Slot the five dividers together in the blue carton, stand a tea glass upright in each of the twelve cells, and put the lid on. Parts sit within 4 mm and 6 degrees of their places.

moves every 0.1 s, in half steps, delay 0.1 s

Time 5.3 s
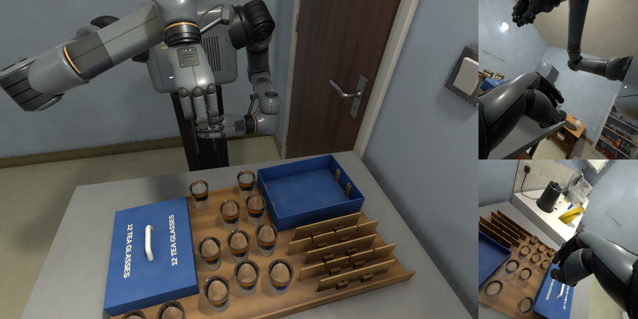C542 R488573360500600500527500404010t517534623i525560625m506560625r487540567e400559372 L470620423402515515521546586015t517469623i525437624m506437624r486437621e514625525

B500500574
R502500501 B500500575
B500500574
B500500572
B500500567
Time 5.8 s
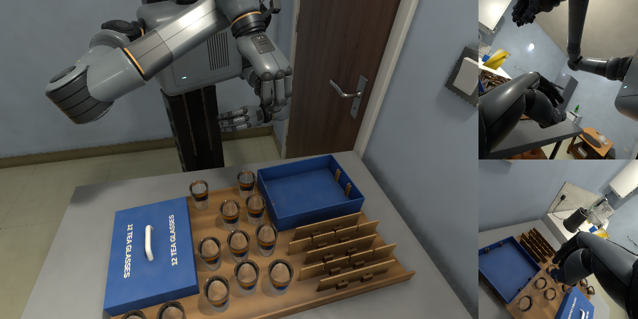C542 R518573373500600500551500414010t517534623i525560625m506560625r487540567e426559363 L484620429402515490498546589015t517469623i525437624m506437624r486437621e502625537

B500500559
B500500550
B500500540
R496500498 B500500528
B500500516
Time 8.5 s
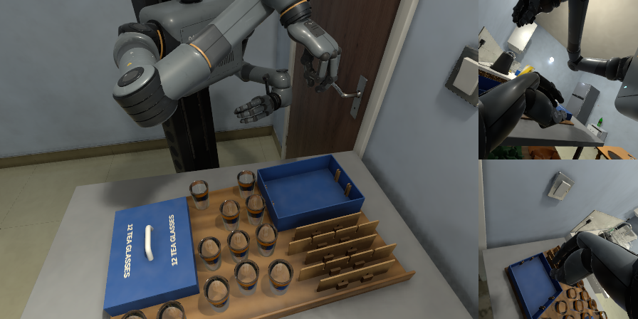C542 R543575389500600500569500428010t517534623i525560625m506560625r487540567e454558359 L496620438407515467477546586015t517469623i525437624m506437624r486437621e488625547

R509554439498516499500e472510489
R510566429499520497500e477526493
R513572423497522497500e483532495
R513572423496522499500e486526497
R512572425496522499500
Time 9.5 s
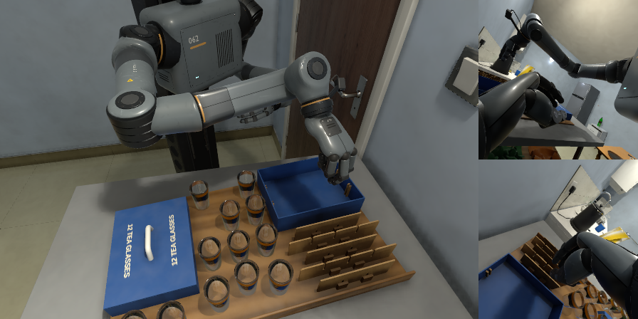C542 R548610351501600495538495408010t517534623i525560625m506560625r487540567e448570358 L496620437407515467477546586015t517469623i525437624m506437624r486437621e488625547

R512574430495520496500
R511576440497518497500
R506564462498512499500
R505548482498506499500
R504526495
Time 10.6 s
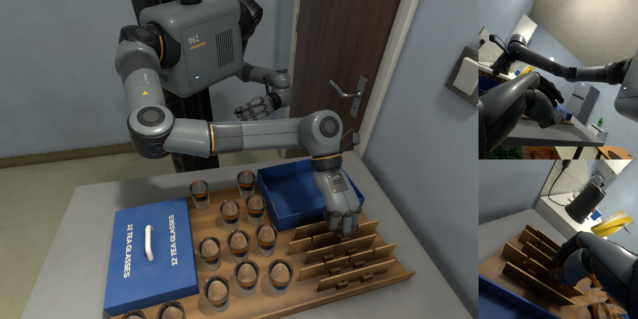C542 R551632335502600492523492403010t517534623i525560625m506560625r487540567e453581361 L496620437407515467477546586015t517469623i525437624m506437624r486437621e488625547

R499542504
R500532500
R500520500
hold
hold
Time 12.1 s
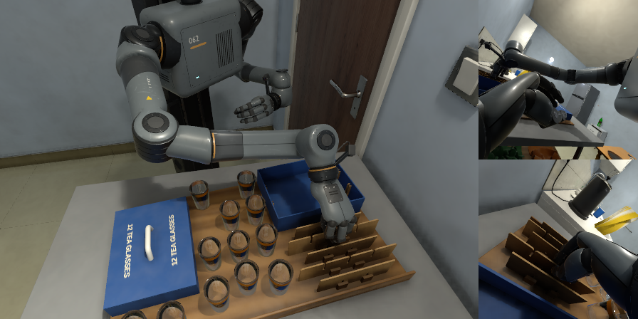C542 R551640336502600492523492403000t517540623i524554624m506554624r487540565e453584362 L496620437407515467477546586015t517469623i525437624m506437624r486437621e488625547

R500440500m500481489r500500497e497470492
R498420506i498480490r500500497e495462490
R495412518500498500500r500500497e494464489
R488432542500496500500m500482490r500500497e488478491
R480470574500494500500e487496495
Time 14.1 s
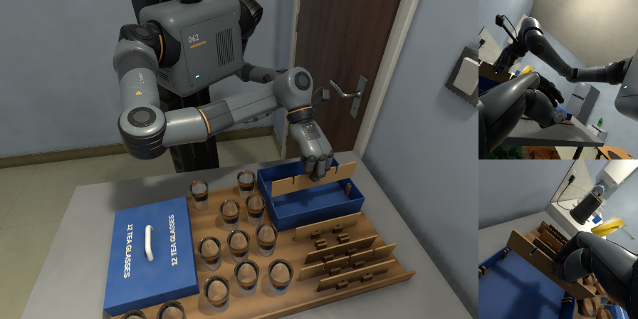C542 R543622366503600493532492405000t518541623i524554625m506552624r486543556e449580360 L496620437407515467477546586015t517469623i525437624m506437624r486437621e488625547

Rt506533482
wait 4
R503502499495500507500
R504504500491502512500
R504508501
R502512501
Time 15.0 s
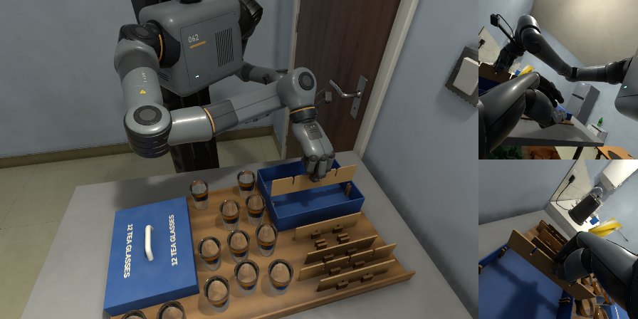C542 R544623366497599489531490405000t518541623i524554625m506552624r486543556e452580361 L497620438407515467477546586015t517469623i525437624m506437624r486437621e488625547

R498512499
R500508500
R504508501
R506508502
R502506501501500498500
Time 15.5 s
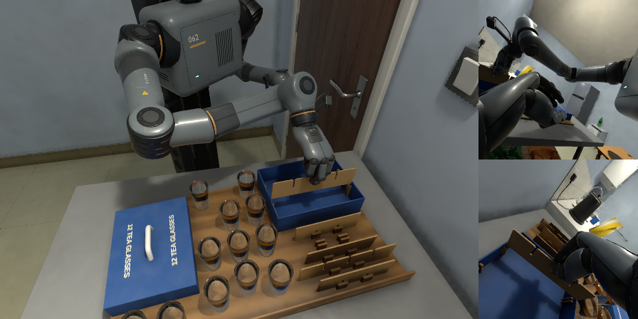C542 R544625366497599489531490405000t518541623i524554625m506552624r486543556e453581361 L496620438407515467477546586015t517469623i525437624m506437624r486437621e488625547

R498506499501500496500
R496506499500500494500
R494508498500500494500
hold
hold
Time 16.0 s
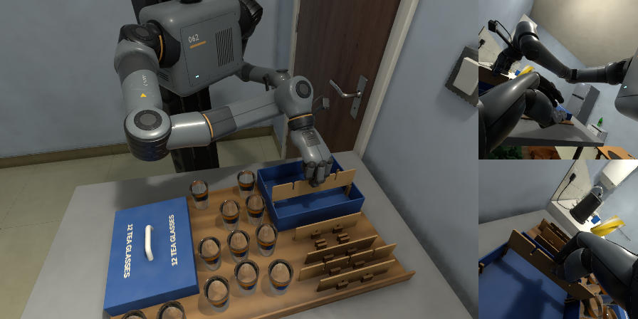C542 R543627366501599490531490405000t518541623i524554625m506552624r486543556e450582361 L496620437407515467477546586015t517469623i525437624m506437624r486437621e488625547

hold
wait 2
R499500502500498500500
R499502502
R500506500
R500508500502500501500
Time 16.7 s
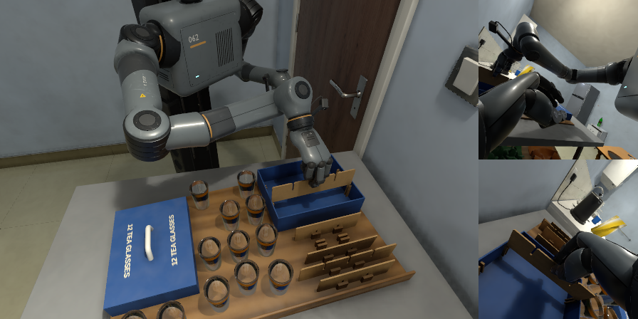C542 R543628366501599490532490406000t518541623i524554625m506552624r486543556e450582361 L496620438407515467477546586015t517469623i525437624m506437624r486437621e488625547

R502508501
R500508500
hold
hold
hold
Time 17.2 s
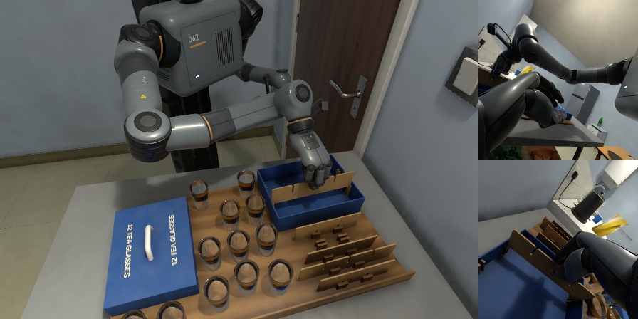C542 R543629366501600490532490406000t518541623i524554625m506552624r486543556e450583361 L496620438407515467477546586015t517469623i525437624m506437624r486437621e488625547

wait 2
R500510500498500499500
R500522500
R500528500
R500528500
R500526500e501506503
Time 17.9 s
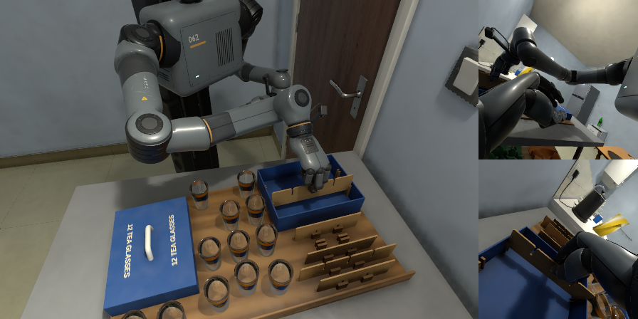C542 R543633366501599490532490406000t518541623i524554625m506552624r486543556e450585362 L496620438407515467477546586015t517469623i525437624m506437624r486437621e488625547

R500524500e502502501
R500520500
R502516501
hold
hold
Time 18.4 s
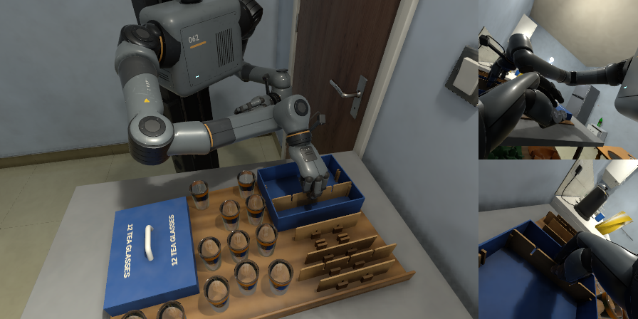C542 R544640366501599490532490406000t518541623i524554625m506552624r486543556e450587362 L496620437407515467477546586015t517469623i525437624m506437624r486437621e488625547

R498502499
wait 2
Rt503518493i499489496m500491496
Rt499500500i500499500m500499500
Rt500499500i500501500m500501500
Rt500499499i500501499m500501499
Rt500499499i500502499m500502499
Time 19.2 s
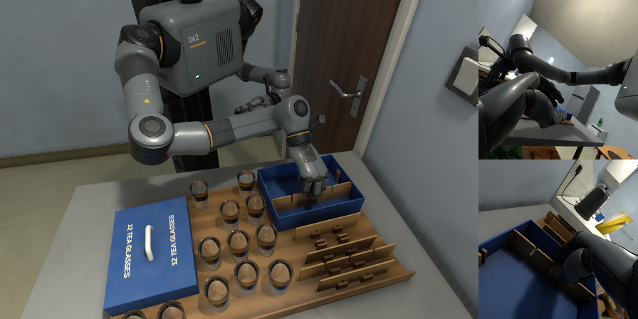C542 R544640366502599490532490406000t518538623i524556625m506554625r486543556e450587362 L496620438407515467477546586015t517469623i525437624m506437624r486437621e488625547

Rt500498500i500502500m500503500
Rt500495500i501505500m500507500r500499504
Rt499495501m500505500r500499505
Rt499497501r500499505
Ri500501500r500499505
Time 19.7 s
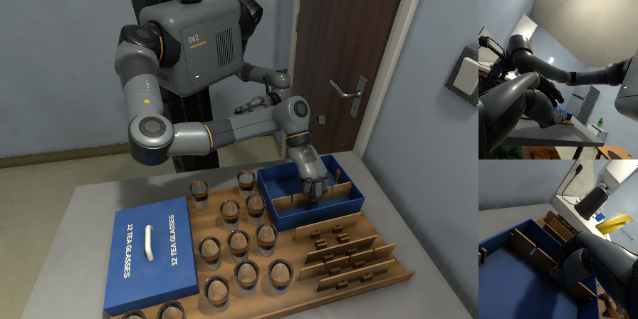C542 R543640366501599490532490406011t517533623i525560624m506560624r487542560e450587362 L496620438407515467477546586015t517469623i525437624m506437624r486437621e488625547

R500486500r500499505
R499460502r500499504
R505448482
R513456449500502500500
R520472420503506499500e498476493
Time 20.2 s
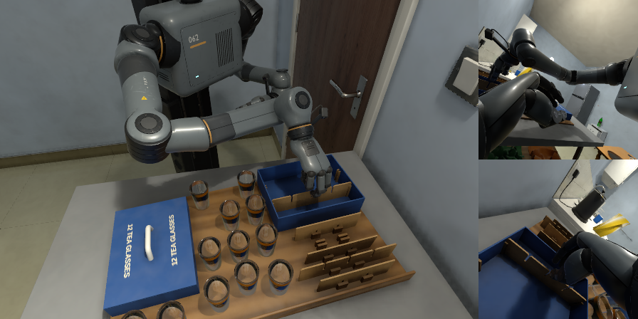C542 R545631361502599489531489406011t517533624i525561624m506560624r487540566e449583361 L496620438407515467477546585015t517469623i525437624m506437624r486437621e488625547

R522488405503506499500e502478494
R524496400503504499500e510484497
R523500402501504498500e513490501
R525502402501506498500e520490504
R524502404501506498500
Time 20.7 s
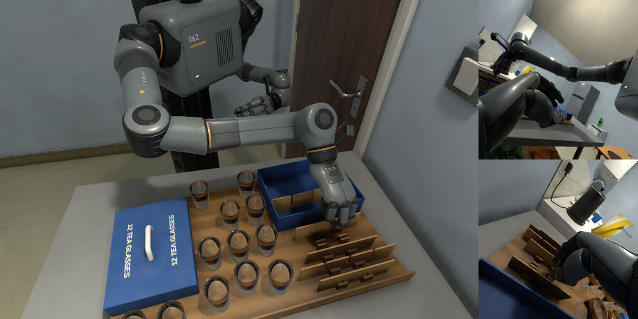C542 R551630334501600492526492404011t517533624i525561624m506560624r487540566e452578361 L496620438407515467477546586015t517469623i525437624m506437624r486437621e488624547

R519506417
R514512441501502498500
R507512466
R502506488
hold
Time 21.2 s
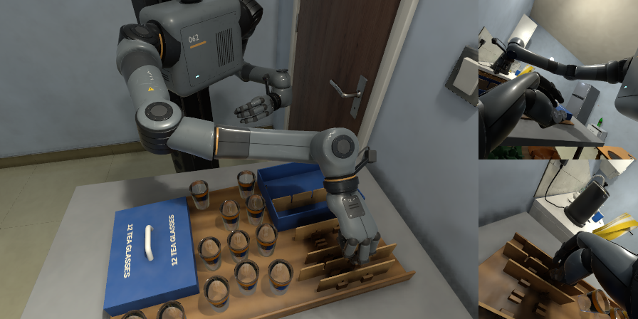C542 R554632320502600493524493403011t517533624i525561624m506561624r487540566e457579362 L496620437407515467477546586015t517469623i525437624m506437624r486437621e488625547

hold
hold
R500500500
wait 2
R502520501
R503540499
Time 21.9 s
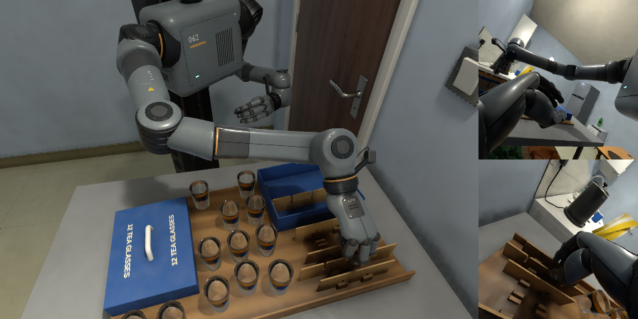C542 R554632320502600493524492403011t517533624i525561624m506561624r487540566e457579362 L496620438407515467477546586015t517469623i525437624m506437624r486437621e488625547

R501544498
R500534500
R500518500
hold
hold
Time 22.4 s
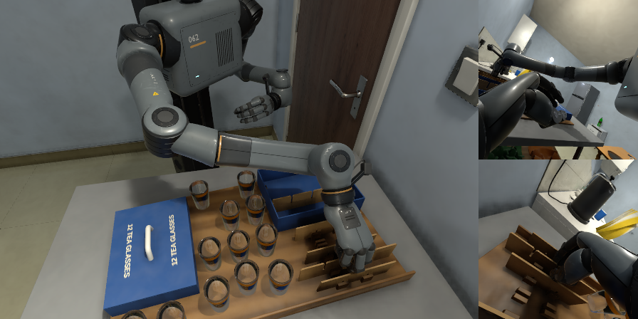C542 R555641320502600492524492403011t517533624i525561624m506559624r487540566e458583364 L496620438407515467477546585015t517469623i525437624m506437624r486437621e488625547

Rm500502501
R500502500500502500500t500504500i500498500m500499501
Rt500506500i500496500m500497501
Rt500506500i500496500m500496500
Rt500506500i500495500m500495500
Rt500505500i500495500m500495500
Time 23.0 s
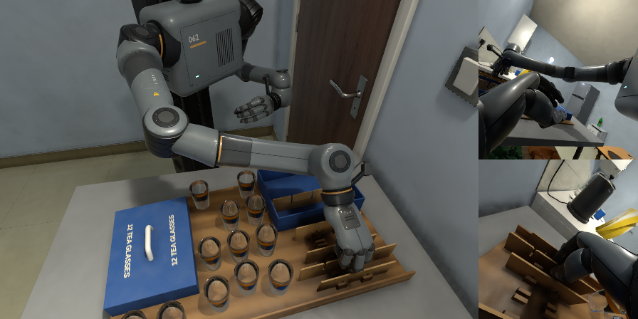C542 R555641320502600492523492403002t517538624i524557625m506556625r487540566e458583364 L496620437407515467477546586015t517469623i525437624m506437624r486437621e488625547

Rt500501500i500495500m500500499
R500498500t501509497i500497499m500496498
R500494500t503524489i499491495m500490494r500500498
R500482500t505536481i499485492m500483491r500500497
R500458500t506537479i499482491m500482490e495476492
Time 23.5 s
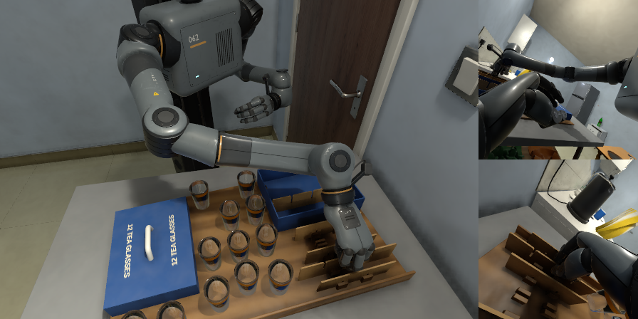C542 R555640320502600493523492403000t517541623i524555624m506555625r487540565e458582364 L496620437407515467477546586015t517469623i525437624m506437624r486437621e488625547

R499434502t506535480m500482489r500500497e496466488
R498414506r500500497e492464488
R495414518500498500500i498481491e490466487
R487444551m500482490r500500497e479480488
R477480581499496502500e474498490
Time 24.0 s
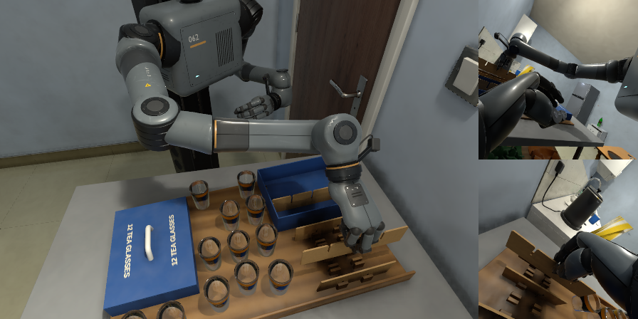C542 R554621323503600492523492403000t517542623i524555624m506555624r487540561e455574360 L496620437407515467477546586015t517469623i525437624m506437624r486437621e488625547

R474498595e472508494
R474504599502496501500r500501498e480510496
R477508598502496501500e486512499
R477506598501496503500e496510500
R474506599501496503500r500501499
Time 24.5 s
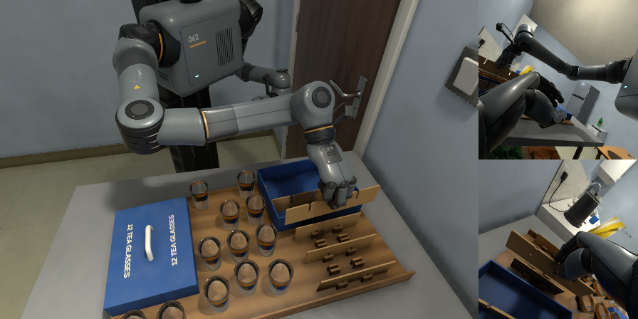C542 R547620349503600492527492404000t517542623i524555624m506555624r487541558e449577359 L496620438407515467477546586015t517469623i525437624m506437624r486437621e488625547

R474506599502496501500
R477506598502496501500
R479506593500496500500
R482506574e514512508
R487504551501498503500e513504505
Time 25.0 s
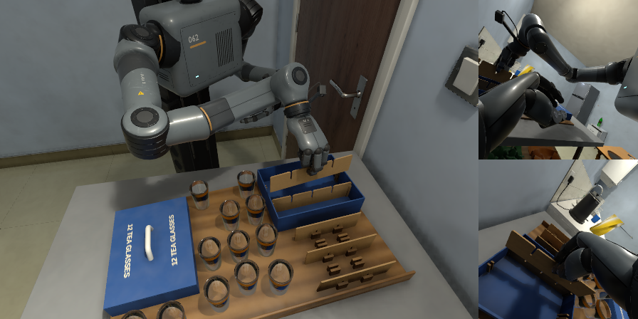C542 R541621376503600492531491405000t517542623i524555624m506555624r487542557e451581361 L496620438407515467477546586015t517469623i525437624m506437624r486437621e488625547

R494502526
hold
hold
hold
Rt509534481r500501499
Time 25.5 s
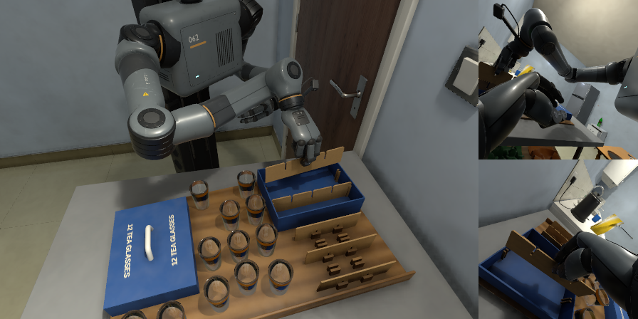C542 R540622380502600492532492405000t517542623i524555624m506555624r487542557e452582361 L496620437407515467477546586015t517469623i525437624m506437624r486437621e488625547

hold
Rt509534481
hold
Rt507534481
Rt506534481m500484491
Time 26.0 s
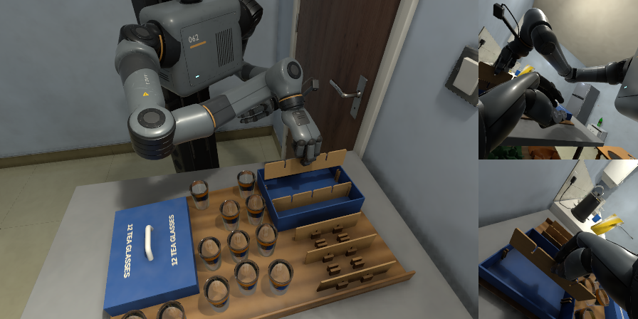C542 R540622380502600492532492405000t519542623i524555624m506553624r486543556e452582361 L496620437407515467477546586015t517469623i525437624m506437624r486437621e488625547

hold
hold
hold
R501504503498494506500
R503508503496490509500
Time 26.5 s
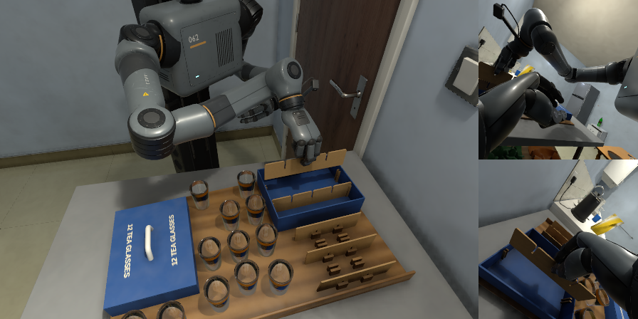C542 R540622380502600492532492406000t518542623i524555624m506554624r486543556e453581361 L496620437407515467477546586015t517469623i525437624m506437624r486437621e488625547

R502510501
R500512500499498502500
R500512500
R500508500
R502506501
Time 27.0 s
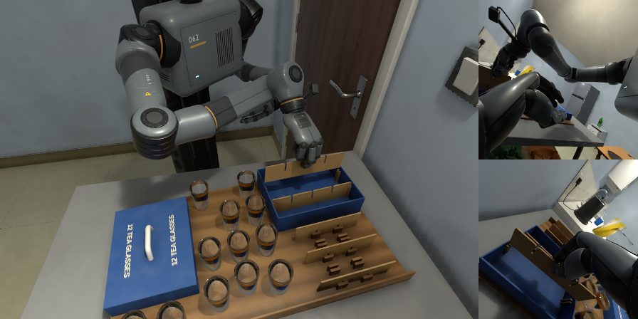C542 R540625381498600491537492407000t518542623i524555624m506554624r486543556e453582362 L496620437407515467477546586015t517469623i525437624m506437624r486437621e488625547

R504506501
R502508501501500498500
R500508500501500496500
R496508499502500494500
R494508498502500494500
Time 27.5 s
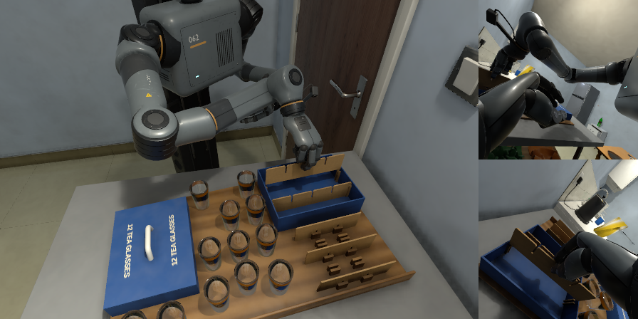C542 R541627381500600492536492407000t518542623i524555624m506553624r486543556e452583362 L496620438407515467477546586015t517469623i525437624m506437624r486437621e488625547

hold
R499500502
hold
hold
hold
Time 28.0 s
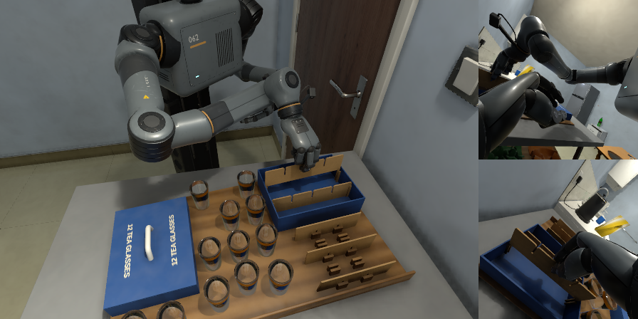C542 R540628381502600492536492407000t518542623i524555624m506554624r486543556e451584362 L496620438407515467477546586015t517469623i525437624m506437624r486437621e488625547

R502500501498502499500
R504502501498504499500
R501504503
R500506500
R500508500
R500510500
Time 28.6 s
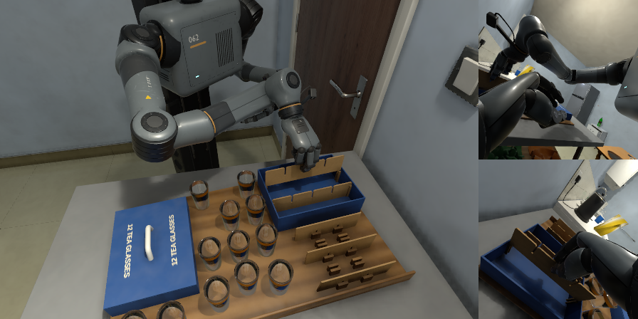C542 R540629381502600491535491407000t518542623i524555624m506553624r486543556e452584362 L496620438407515467477546586015t517469623i525437624m506437624r486437621e488625547

hold
hold
hold
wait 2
R498510499
R499522497501500503500
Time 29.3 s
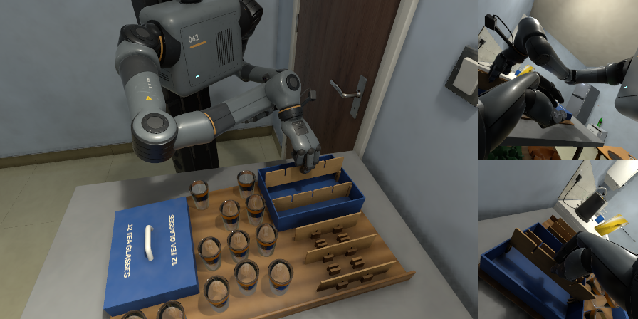C542 R540630381502600491535491407000t518542623i524555624m506553624r486543556e452585362 L496620438407515467477546586015t517469623i525437624m506437624r486437621e488625547

R499528497e503504503
R500526500500500500500e501504503
R500524500e499506502
R500524500
R500520500
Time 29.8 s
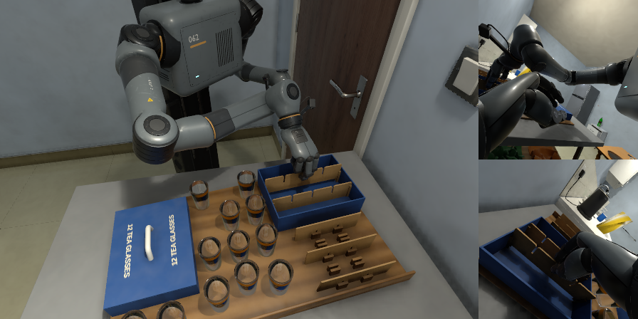C542 R540637381501600492535492407000t518542623i524555624m506554624r486543556e452587363 L496620438407515467477546586015t517469623i525437624m506437624r486437621e488625547

R499516502
R499510502
hold
hold
hold
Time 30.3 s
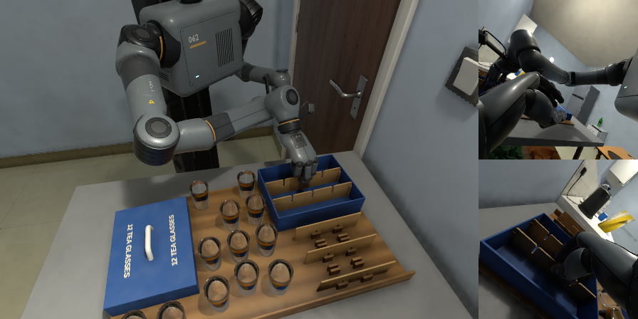C542 R540640381501600492535492407000t518542623i524555624m506554624r486543556e452588363 L496620438407515467477546586015t517469623i525437624m506437624r486437621e488625547

hold
Rt503518492i499490496m500492496
Rt501500500i500499500m500499500
Rt500499500i500501500m500501500
Rt500499500i500502500m500502500
Rt500499500i500502500m500502500
Rt500498500i500502500m500503500
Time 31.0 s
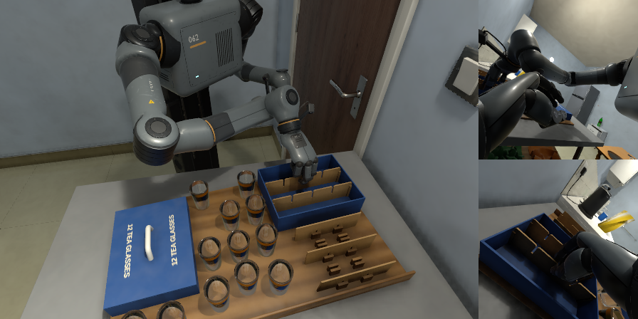C542 R540640381501600492535492407002t518539624i524558625m506556625r486543556e452588363 L496620438407515467477546586015t517469623i525437624m506437624r486437621e488625547

Rt500494500i500505500m500505500r500499504
Rt499494500m500504500r500497506
Rt499496500i500501500r500497507
Rr500499506
R501484498r500500504
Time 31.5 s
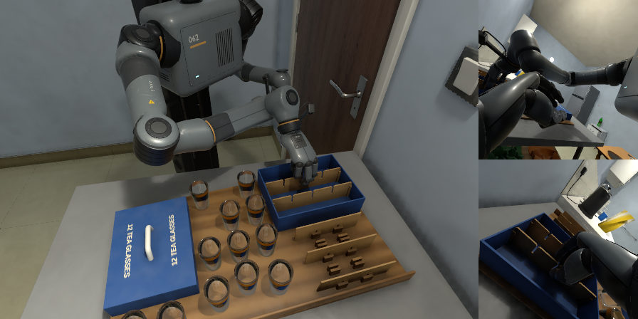C542 R540640381501600492535492407011t517533624i525561625m506561625r487540564e452588363 L496620438407515467477546586015t517469623i525437624m506437624r486437621e488625547

R500456500r500500503
R504446480502502501500
R514456441504506501500r500500501e492472488
R521474412506508500500e490470487
R525490398506508500500e491476490
